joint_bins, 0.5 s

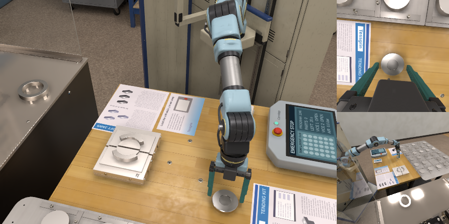R joints 45 64 20 53 -22 58 18, 755 -585 37, 10 -9 -99, -71 -70 0, 80. Torso joints 723. Camera 1144 -999 847, -64 37 -67, 51 86 -1

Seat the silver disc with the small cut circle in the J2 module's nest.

127 133 126 128 128 122 128 255 128
